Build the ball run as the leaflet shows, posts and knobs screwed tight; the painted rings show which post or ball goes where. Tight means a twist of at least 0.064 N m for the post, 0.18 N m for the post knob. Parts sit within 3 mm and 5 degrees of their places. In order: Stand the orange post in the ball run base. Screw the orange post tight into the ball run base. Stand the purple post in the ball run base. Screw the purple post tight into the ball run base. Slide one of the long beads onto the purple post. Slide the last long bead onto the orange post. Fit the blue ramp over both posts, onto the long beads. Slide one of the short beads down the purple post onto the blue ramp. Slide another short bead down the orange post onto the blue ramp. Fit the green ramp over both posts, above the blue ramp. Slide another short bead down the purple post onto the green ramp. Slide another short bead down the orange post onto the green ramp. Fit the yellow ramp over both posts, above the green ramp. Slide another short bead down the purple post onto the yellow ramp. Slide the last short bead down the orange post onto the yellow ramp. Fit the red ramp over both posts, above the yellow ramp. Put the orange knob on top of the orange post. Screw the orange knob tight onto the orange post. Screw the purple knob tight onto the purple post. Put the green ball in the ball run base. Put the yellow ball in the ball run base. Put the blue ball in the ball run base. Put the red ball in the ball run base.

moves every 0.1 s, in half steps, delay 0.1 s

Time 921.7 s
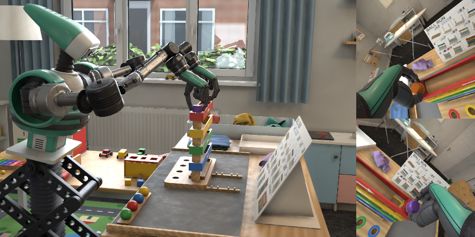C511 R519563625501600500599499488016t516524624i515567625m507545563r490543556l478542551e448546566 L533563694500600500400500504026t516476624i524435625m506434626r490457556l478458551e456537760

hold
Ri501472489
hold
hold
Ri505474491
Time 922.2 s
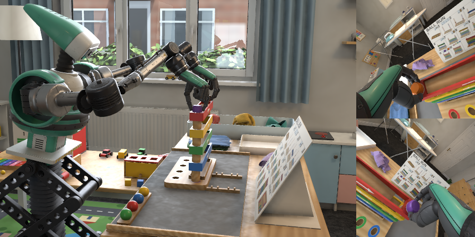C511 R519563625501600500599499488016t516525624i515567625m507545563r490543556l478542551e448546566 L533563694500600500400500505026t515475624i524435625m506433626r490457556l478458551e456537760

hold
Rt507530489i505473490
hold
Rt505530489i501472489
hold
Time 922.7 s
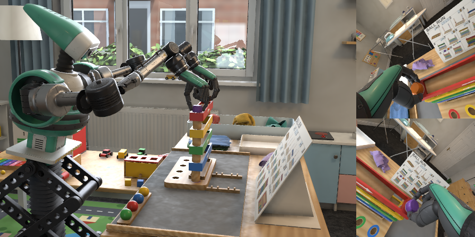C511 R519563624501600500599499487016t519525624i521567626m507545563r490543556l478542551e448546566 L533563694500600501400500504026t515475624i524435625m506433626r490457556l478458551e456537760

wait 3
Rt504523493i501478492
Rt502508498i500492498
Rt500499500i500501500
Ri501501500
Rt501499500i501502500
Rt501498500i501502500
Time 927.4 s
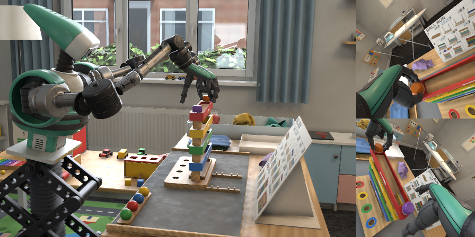C511 R519556625500600500593500536096t515488623i523606624m506606625r490540566l479539560e447547563 L533563694500600501400500505026t515475624i524435625m506433626r490457556l478458551e456537760

hold
hold
hold
hold
hold
hold
hold
Lt496471490i498513496
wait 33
R502506504t500506501i500496501m500498500
R502508504t500512501i500490501m500492500
R502514504t500516501i500486501m500488500
R502518504t500514500i500489500m500488500
R502522504t500513500i500489500m500488500
R503522502t500507500i500489500m500488500 Lt497471490
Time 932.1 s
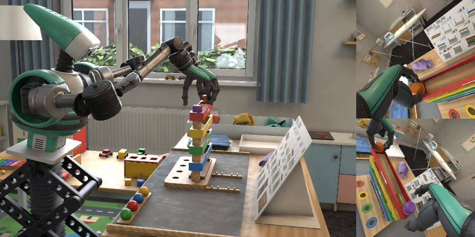C511 R519558625500600500593500536071t515506624i523590626m506593625r490540566l479539560e447548563 L533563694500600501400500505026t515475624i524435625m506433626r490457556l478458551e456537760

R503522502t500506500i500491500m500488500
R503520502t500509500i500499500m500498500r500500499l500500499
R505516504t500501500i500499500m500499500r500500499l501500500e487502480
R504510505t500502500i500498500m500498500
Rt500509499i500492499m500492499r500500498l500500499
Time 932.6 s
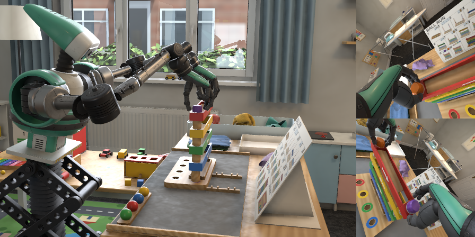C511 R519563625500600500593500536052t515515624i523581626m506583625r490540566l479539559e446550561 L533563694500600501400500505026t515475624i524435625m506433626r490457556l478458551e456537760

R503502502t500499500i501500500m501500500r500500501l500500501
Ri500501500m501500500r500500501l500500501
Ri500503500l500500501
Rt500498500
hold
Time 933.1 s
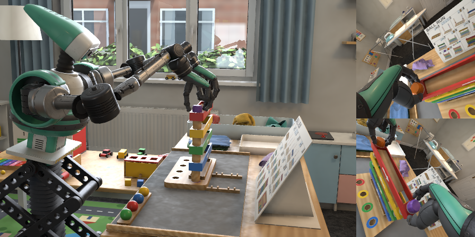C511 R519563625500600500593500536050t515514624i523579625m507580625r490540566l479539560e446550561 L533563694500600501400500505026t515475624i524435625m506433626r490457556l478458551e456537760

Rt500503500i500497500m500498500
Rt500505500i500495500m499495500
Rt500505500i500495500
Rt500504500i500495500m500495500
Rt500504500i500495500m500496500
Ri500495500m500496500
Rt500504500i500495500m500496500
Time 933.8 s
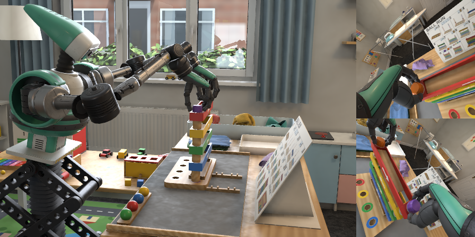C511 R519563625500600500593500536036t515521624i523571625m506572625r490540566l479539560e446550561 L533563694500600501400500505026t515475624i524435625m506433626r490457556l478458551e456537760

Rt500504500i501500500m500496500
Rt500504500i500501500m500496500
Ri500497499m500498499
Rt501512497i499492498m500494498r500500498l500500498
Rt501513497r500500497l501500497
Rt501515496i499491499m500493498r500500497
Rt501518495i499490498m500492497r500500497l501500497
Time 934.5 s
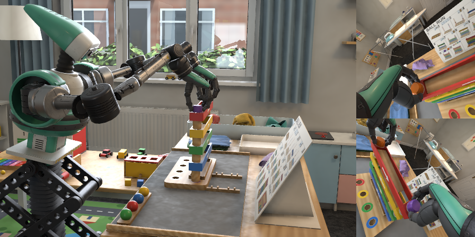C511 R519563625500600500593500536029t515525624i524569625m506569625r490540564l479539558e446550561 L533563694500600501400500505026t515475624i524435625m506433626r490457556l478458551e456537760

Rt502519495i498489498m500491497r500500497
Rt502520494i498488497m499489496r500500497l500500498
Rr500500497l500500498
Rm500490497l500500498
Rr500501497l500501498
hold
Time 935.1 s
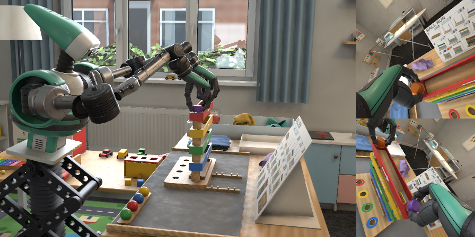C511 R519563625500600500593500536028t515526624i524569626m506568625r490540559l479539554e446550561 L533563694500600501400500505026t515475624i524435625m506433626r490457556l478458551e456537760

hold
R503502502499506502500r500501499l500501499
R503502502500512500500
R503502502500514500500
R503502502500516500500t503522494m499489496r499501499l500501499
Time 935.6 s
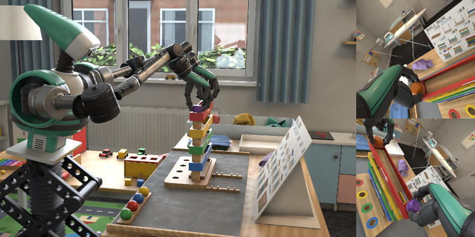C511 R519563625500600500595500531028t514526624i524568625m507568625r490541557l478541552e446549561 L533563694500600500400500505026t515475624i524435625m506433626r490457556l478458551e456537760

R503502502499516502500t504525492i498486496m499487495
R503502502499514502500t506528491i498485496m499486495r499502499
R504502501500510500500t507529490m499485494
R504502501498508499500t508529490r500501500
R503502502499506502500
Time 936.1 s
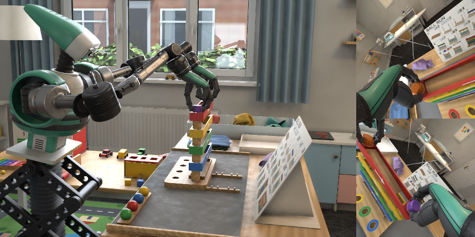C511 R519563625500600501598500520027t512526624i525567625m506568625r490543556l478542551e446549562 L533563694500600500400500505026t515475624i524435625m506433626r490457556l478458551e456537760

R503502502499506502500
R503502502500506500500
R503502502500506500500t510529489i497485495
R503502502500498500500 L503504502500500500500
hold
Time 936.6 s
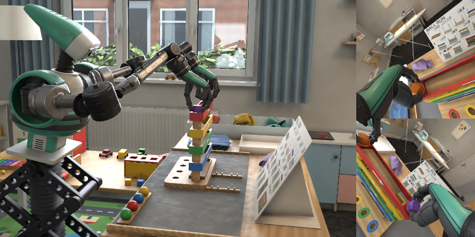C511 R519563626500600500599500516027t511526624i525567625m506568625r490543556l478542551e447548563 L533563694500600501400500505026t515475624i524435625m506433626r490457556l478458551e456537760

hold
R503502502499502502500t511529490
hold
hold
hold
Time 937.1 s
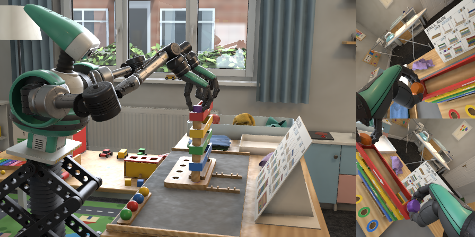C511 R519563625500600500598500519027t513526624i525567625m505568625r490543556l478542551e447548562 L533563694501600501400501504026t515475624i524435625m506433626r490457556l478458551e456537760

hold
Rt512529489
hold
hold
hold
hold
Rt513529489i496484495
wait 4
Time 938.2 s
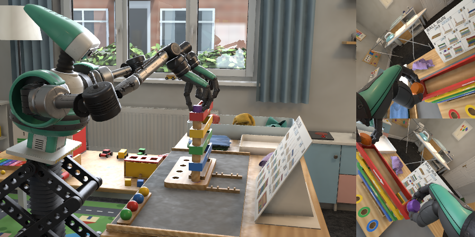C511 R519563625500600500598500519028t514525624i524568625m505568625r490543556l478542551e447548562 L533563694501600501400501504027t515476624i524434625m506433626r490457556l478458551e456537760

hold
hold
Lt498470489m500516493
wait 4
Rt511524492i498487496m500488495 Lt498476492i498511497m500513495
Rt504509498i499495499m500495499 Lt499491498i499504499m500505498
Rt500499500i500501500m500501500 Lt500501500i500499500m500499500
Rt500499500i500501500 Lt500501500i500499500m500499500
Rt501499500i500502500m500502500 Lt500501500i500498500m500498500
Rt501498500i500502500m500502500 Lt499502500i500498500m500498500
Rt501495500i500505500m500505500r500499501l500500501 Lt499504500i500495500m500494500r500500501l500501501
Rt501490500i500509500m500510500r500498503l500498504 Lt499509500i500490500m500490499r500502504l500502503
Rt501489500i500510500m501511500r500497504l500499503 Lt500510500i500487500m500488499r500501503
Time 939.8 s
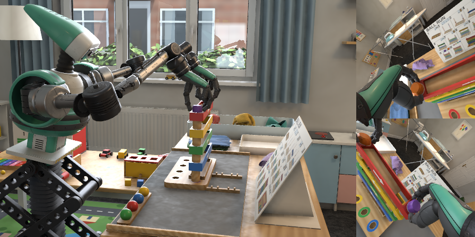C511 R519563626500600500598500518038t514520624i524573626m505573625r490543557l478542551e447548563 L533563694501600501400500505037t515481624i524429625m506427626r490457556l478458551e456537760

Rm501507500r500499506l501498505 Lt500507500m500492499r500502506l501502505
Rt500497500l500500503 Lt500503500l501500504
Rr500500503l500500503 Lr500500504l501500502
Rr500500502l500500502 Lr500500502l500500502
Rr500500502 Lr500500502
Rr500500502 Lr500500502l500500502
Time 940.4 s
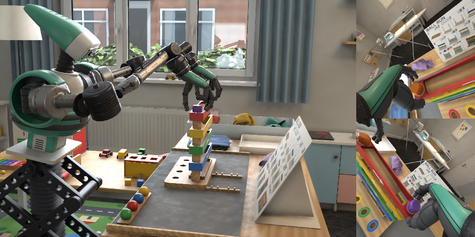C511 R519563626500600500598500518056t515511624i524582626m506582625r490541564l478540558e447548563 L533563694501600501400501505057t515489624i524418625m506417625r490460564l478460557e456537760

Rl501500501
hold
R503502502l501499501 L503502502l501501501
R503492502 L502498501
R500478500 L502490501
R496458495 L502478501
R490446487 L499468502
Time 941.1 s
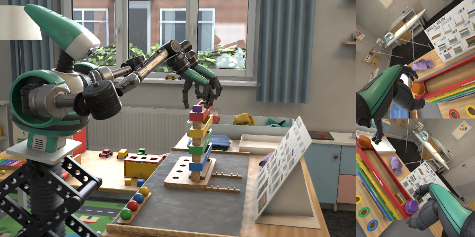C511 R518560625500600500598500518056t515511624i524582626m506582625r490541566l479539559e447547563 L533561694500600501400500505057t515489624i524418625m506417625r490459566l479461560e456537760

R475464466503502500500 L491462498500498500500
R459498445504504501500 L480462497500496500500
R450518430506506502500 L456476485500492500500
R448522426506504502500e424524418 L435492477500488500500
R445522429506504502500e414522421 L425504474499484502500
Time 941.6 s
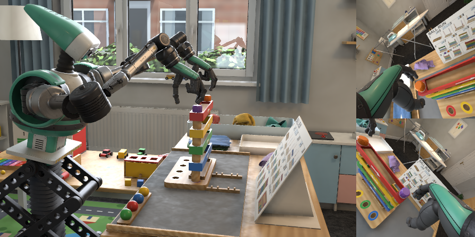C511 R507556610500600504599499514056t515511624i524582626m506582625r490541566l479539559e436549550 L523553691501600501400501499057t515489624i524418625m506417625r490459566l479461560e455534760

R444522431506504502500e409520427 L422508477499484502500
R446526432506504502500 L421508476500484503500e499478492
R451532431506504502500 L423512473500484503500e504476485
R457542433506504502500 L441526469500482503500e512478477
R463554435505504504500 L464550465500482503500
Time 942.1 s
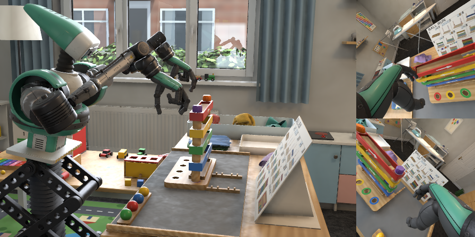C511 R493563592500600510599498511056t515511624i524582626m506582625r490541566l479539559e414553535 L503555683501600500401501484057t515489624i524418625m506417625r490459566l479461560e454531760

R465558439505506504500 L479566462499482502500
R466558442506506502500 L483572460499482502500
R465560444506504502500 L484574461499482502500
R466558442506504502500 L486574462500482500500
R468558439504504501500 L484574461500482500500e538500439
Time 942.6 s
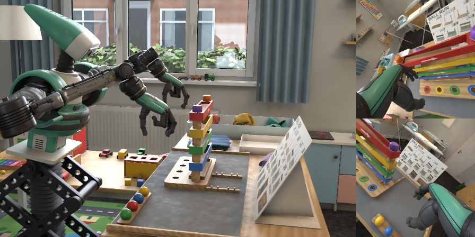C511 R482578576500599515600500506056t515511624i524582626m506582625r490541566l479539559e388554530 L498573672500600500405500467057t515489624i524418625m506417625r490459566l479461560e461533751

R468558436504504501500 L484574461499482502500e537500438
R463560435506504502500 L488574463499484502500
R462560437507504500500 L492574464500486500500
R465566444504504501500 L498580466
R468566449504504501500e440482517 L503582470500496500500
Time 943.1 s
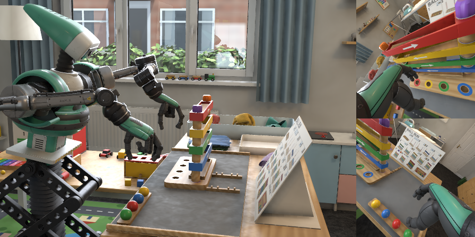C511 R472594559500598520600499502056t515511624i524582626m506582625r490541566l479539559e367546532 L494592662500600500411500455057t515489624i524418625m506417625r490459566l479461560e470537738

R473574460e454488515 L505578476
R475580466e468490513 L504570481e517520458
R476584472e478494509 L505556484
R481574476 L507540488
R485558484 L503530492
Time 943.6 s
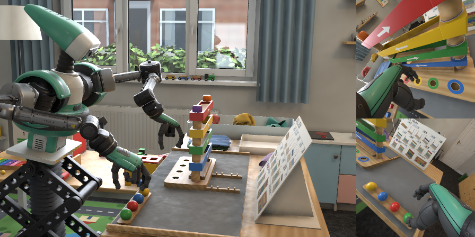C511 R466612551500598521600500502056t515511624i524582626m506582625r490541566l479539559e361545534 L495607657500600500411500454057t515489624i524418625m506417625r490459566l479461560e473542731

R489538492 L502520497
R497518498 L503510500
hold
hold
hold
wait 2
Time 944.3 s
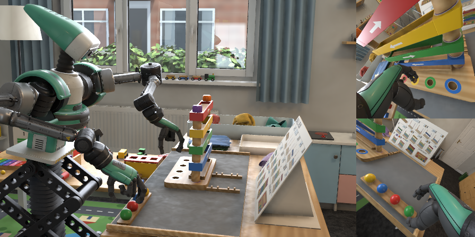C511 R463619548500598521600500501056t515511624i524582626m506582625r490541566l479539559e361545534 L495610656500600500411500455057t515489624i524418625m506417625r490459566l479461560e474544729

R504502505
hold
R504502505
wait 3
Lt513493501i500491500m500497501r500500501
Lt540473495i501476496m500486502r500500516l499499503
Lt553450479i502454484m499460498r498481544l497495526
